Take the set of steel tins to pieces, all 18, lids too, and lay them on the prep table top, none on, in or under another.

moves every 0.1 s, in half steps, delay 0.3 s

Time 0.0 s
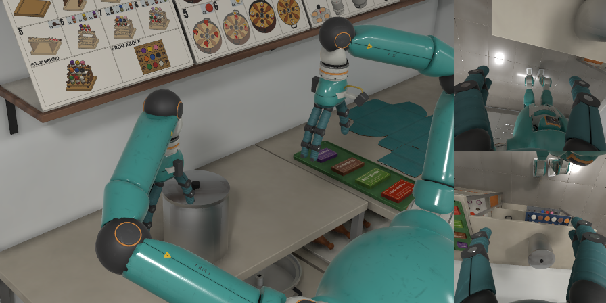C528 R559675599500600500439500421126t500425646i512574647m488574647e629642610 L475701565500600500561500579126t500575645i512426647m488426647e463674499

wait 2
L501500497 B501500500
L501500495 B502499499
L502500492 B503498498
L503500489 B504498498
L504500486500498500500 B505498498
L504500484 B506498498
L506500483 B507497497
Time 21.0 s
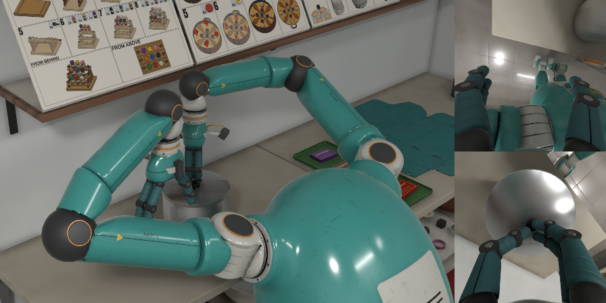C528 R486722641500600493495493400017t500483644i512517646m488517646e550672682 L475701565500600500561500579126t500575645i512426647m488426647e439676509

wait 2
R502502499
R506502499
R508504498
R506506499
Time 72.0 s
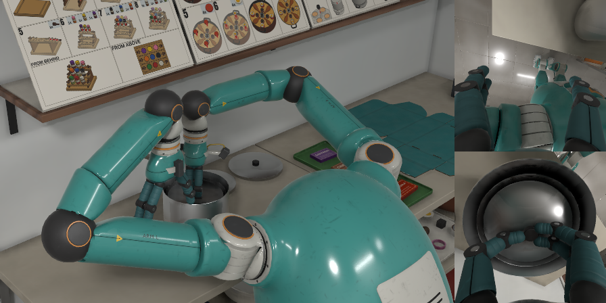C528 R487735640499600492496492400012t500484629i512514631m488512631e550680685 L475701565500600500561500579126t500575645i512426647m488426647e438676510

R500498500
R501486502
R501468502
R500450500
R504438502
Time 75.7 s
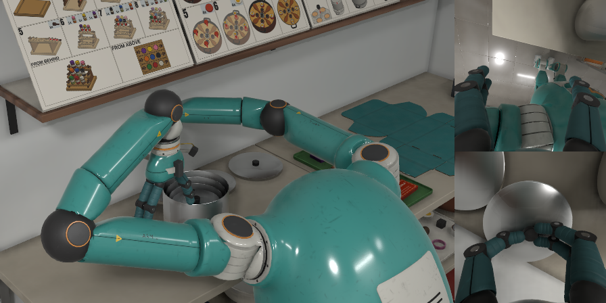C528 R465765693499600492496492400012t500484629i512514631m488512631e538705681 L475701565500600500561500579126t500575645i512426647m488426647e438676510

hold
hold
hold
R500502500
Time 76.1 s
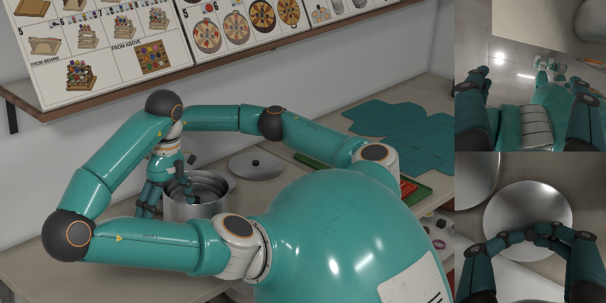C528 R464769693499600492496492400012t500484629i512514631m488512631e538706681 L475701565500600500561500579126t500575645i512426647m488426647e438676510

R500506500
R500508500
R500508500
R500508500
R502508499
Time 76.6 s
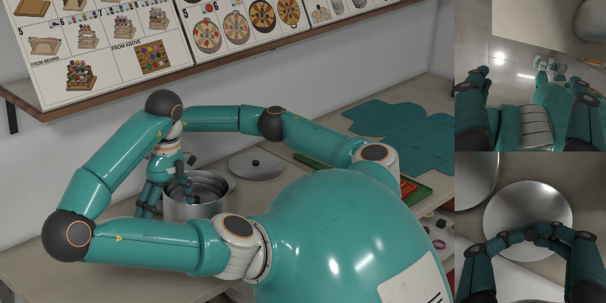C528 R464770693499600492496492400012t500484629i512514631m488512631e538707681 L475701565500600500561500579126t500575645i512426647m488426647e438676510

R500506500
R500506500
R500508500
R500500500
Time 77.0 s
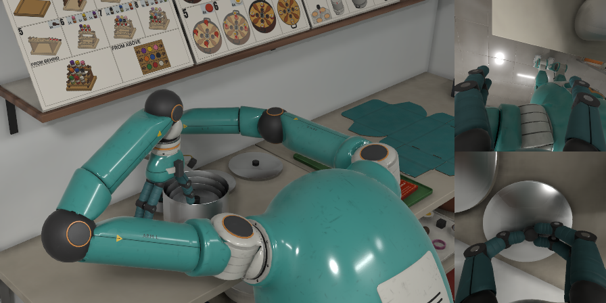C528 R465772693499600492496492400012t500484629i512514631m488512631e538708681 L475701565500600500561500579126t500575645i512426647m488426647e438676510

hold
hold
hold
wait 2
Rt500514492i500485491
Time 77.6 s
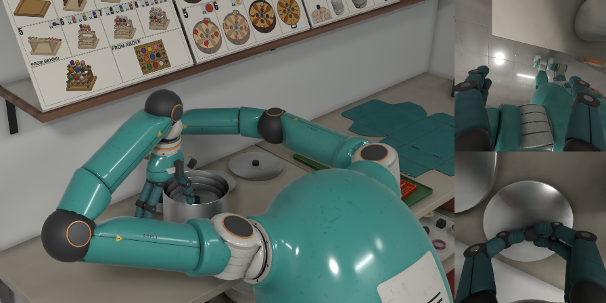C528 R465772693499600492496492400015t500482629i512515632m488513631e538708681 L475701565500600500561500579126t500575645i512426647m488426647e438676510

Rt500507496i500492496m500493496
Rt500499500i500500501m500500501
Rt500498500i500502500m500502500
Rt500497500i500503500m500503500
Rt500496500i500504500m500504500
Rt500491501i500509499m500511499
Rt500491502
Rt500492502i500505500m500507500
Rt500495501i500502500
hold
R500500500t500497500
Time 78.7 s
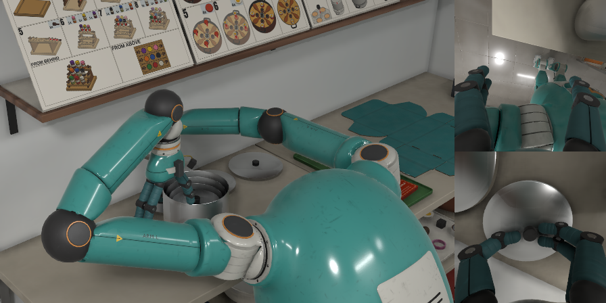C528 R464772693499600492496492400030t500475629i512522631m488522630e538708681 L475701565500600500561500579126t500575645i512426647m488426647e438676510

R500498500
R498488501t500499501
R498476501t500502500
R499466498t500504500
R502460499t500504500
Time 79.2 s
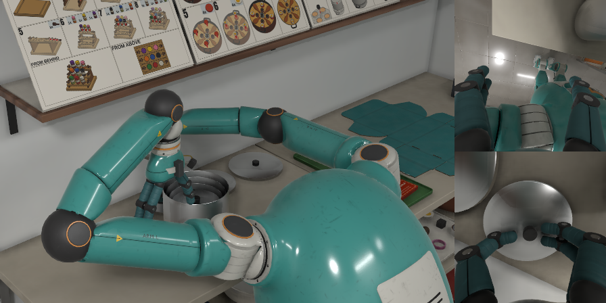C528 R465772693499600492496492400035t500471630i512523631m488523631e538707681 L475701565500600500561500579126t500575645i512426647m488426647e438676510

R500466500
hold
hold
hold
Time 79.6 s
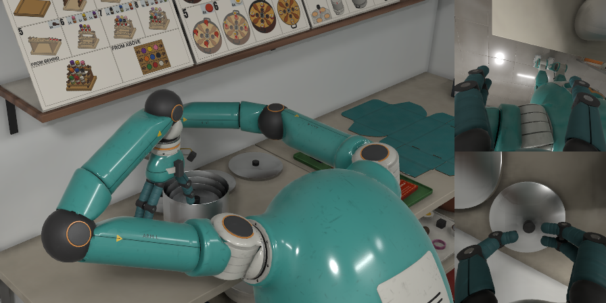C528 R464764693499600492496492400032t500475630i512523631m488523631e538703681 L475701565500600500561500579126t500575645i512426647m488426647e438676510

hold
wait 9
R515494503t500495500i500505500m500505500 L501502506500494500500t500495500i500505500m500505500
R533490504t500489503i500514506m500514506 L502502515500488500500t500488500i500512500m500512500
R551484504t500485510i500520515m500520515 L505504525500482500500t500488500i500512500m500512500
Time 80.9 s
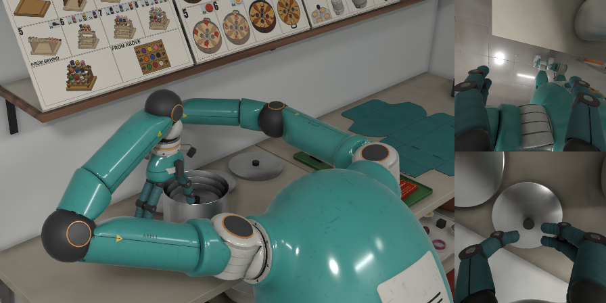C528 R464763693499600492496492400031t500475630i512523631m488523631e538703681 L475701565500600500561500579126t500575645i512426647m488426647e438676510

R565482504t500477514i500524514m500524514 L507504531499476498500t500490500i500511500m500511500
R577478505t500474512i500527509m500528509 L506506538497470499500t500493500i500511500m500511500
R585476506t500470507i500523504m500523504 L508506542498468501500t500494500i500511500m500511500
R587474506t500479504i500524501m500524501 L508506542500468500500t500495500i500511500m500511500
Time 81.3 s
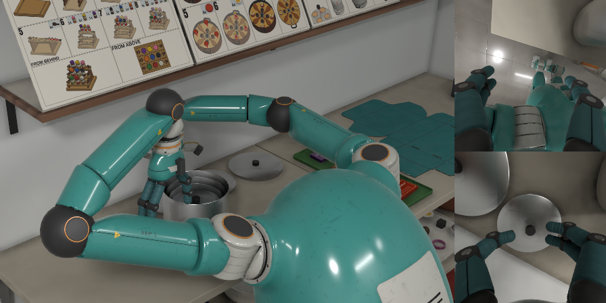C528 R473761694499600493496493400058t500464636i512539641m488539641e550700690 L476702569500600500552500585109t500564646i512438647m488438647e436675515

R589474505t500483500 L508504542500468500500t500494499i500511499m500511499
R586476505t500491499 L507506540500468500500t500493500i500511495m500511495
R584480504498498501500 L507506540499466498500t500492499i500512490m500512490
R564486502496492509500 L507506540499466498500t500491500i500513485m500513485
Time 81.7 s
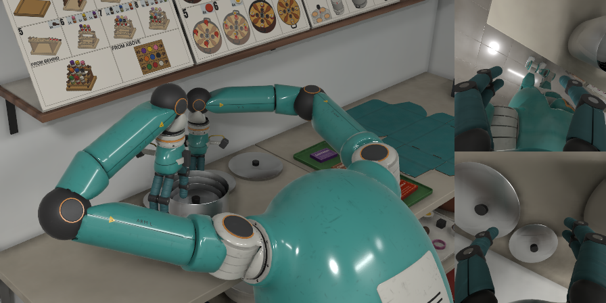C528 R491755695498600493496493400121t500431647i512570647m488570647e569696699 L478703578500600499531501595089t500557646i512450647m488450647e434674526

R540490502493484520500 L508506542500468500500t500491496i500511488m500511488e501488537
R529494502491480524500 L507506543500468500500t500491493i500510493m500510493
R527496503492480526500 L508506542500468500500t500491489i500510497m500510497
R527498503492482526500 L507508540500468500500t500488487i500506499m500506499
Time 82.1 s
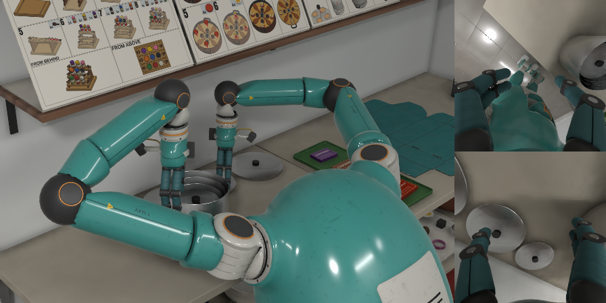C528 R507751696493599491501491400126t500425645i512574647m488574647e587695702 L479704587502600498506502600064t500547645i512466635m488466635e433672535

R527498503493482527500 L507506540500468500500t500489491i500505500m500505500
R526496501491480528500 L507506540499468498500t500491494
R528498500490480527500 L506506541499466498500t500494498
R529500502490480527500 L506506541498466501500t500495500i500501500m500501500
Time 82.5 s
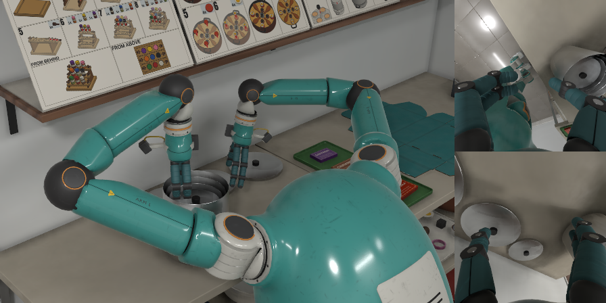C528 R512751696476596483517487402126t500425645i512574647m488574647e603696701 L481706596502600498481502598041t500534633i512476630m488476630e434670544

R527498503493480527500 L508506542500468500500t500495500
R527498503493480527500 L508506542500468500500t500497500
R529498502492480526500 L508506542500468500500
R527500503490480527500 L507506543500466500500e510488529
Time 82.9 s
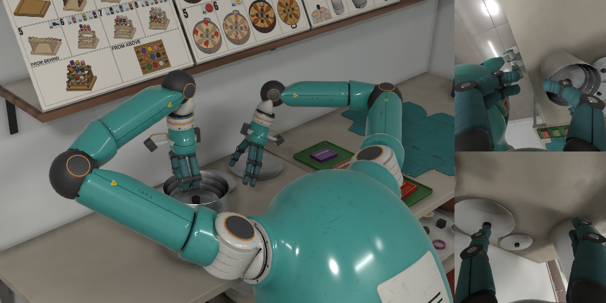C528 R518750696460587472535486407126t500425645i512574647m488574647e616697699 L482707605503600497457504590031t500526629i512478631m488478631e435669552

R526500501491480528500 L506508541499466498500
R526500501493480527500 L506510541499468498500
R526500501493480527500 L506512538500468500500
R524498502492482526500 L506514538500466500500
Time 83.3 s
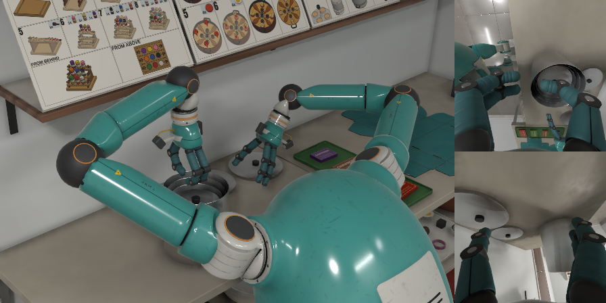C528 R523749696449576460551490414126t500425645i512574647m488574647e625697695 L484708614504600497436504577028t500523629i512478631m488478631e437667559

R522498501494484522500 L506516538500468500500
R515500503496488516500 L504518537500468500500
R510500501495490512500 L504518535499468498500
R507500500498494508500 L504520535499468498500
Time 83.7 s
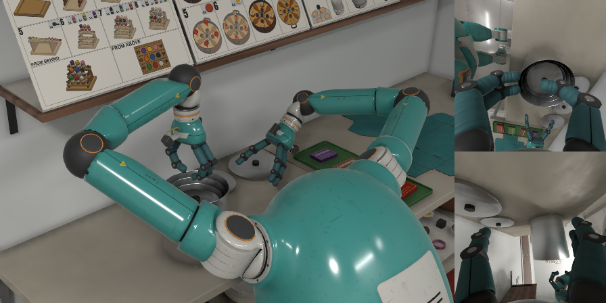C528 R529749696441563449563496423126t500425645i512574647m488574647e630698693 L485711622505600498419505558028t500523629i512478631m488478631e439667565

L502522536500468500500
L504524535500466500500
L503524533500466500500
L501522530500470500500e510498517
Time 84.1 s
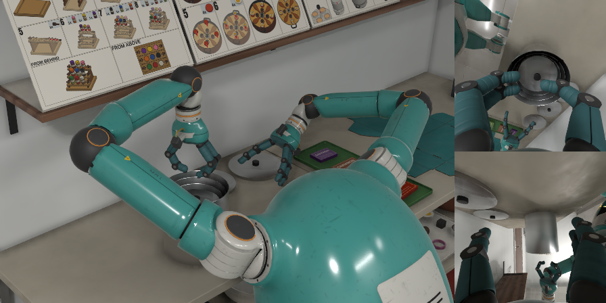C528 R531748696439557444568501427126t500425645i512574647m488574647e630699693 L486715630506600498407506537028t500523629i512478631m488478631e441667571

L502520527499474498500
L502514522500480500500
L500512516500486500500
L500506507500492500500
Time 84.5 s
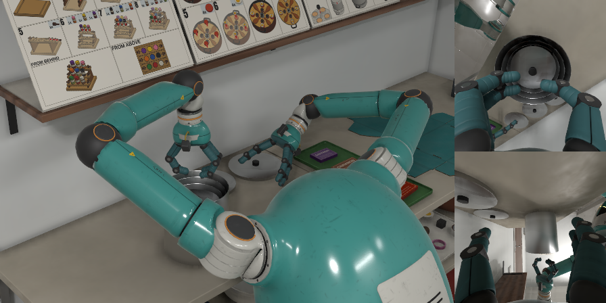C528 R531749696439557444568500427126t500425645i512574647m488574647e630699693 L487721637507600499401507513028t500523629i512478631m488478631e443668576

hold
L500500500
hold
hold
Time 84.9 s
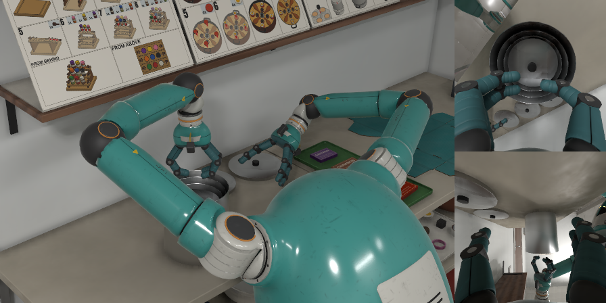C528 R531748696439557444568500427126t500425645i512574647m488574647e630699693 L487723640507600499400507504028t500523629i512478631m488478631e443668577

L500508500
L500518500
L498530501
L499538503
L499544503
